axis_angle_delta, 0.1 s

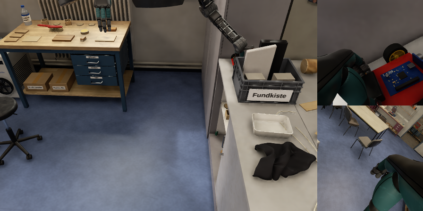R 580 -288 1464, 0 0 -100, 100 0 0, 96, tips 15 -12 123, 21 106 124, 4 106 125, -13 107 122. L 32 616 905, -1 20 -98, 97 -23 -6, 54, tips 15 -13 124, 21 -82 126, 4 -82 125, -13 -82 122. Base. Camera 1690 -205 1887, -77 9 -63, 13 99 -2

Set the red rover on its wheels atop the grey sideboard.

right position: 0.0 0.0 0.0
left position: 0.0 0.0 -0.2; rotation: 0.99 -0.15 0.01 0.3; gripper: 3.9; thumb: 0.1 -3.5 -0.9; index: 0.0 2.0 -0.3; middle: 0.0 1.0 -0.1; ring: 0.0 0.5 0.0
base: 0.0 0.0 0.0
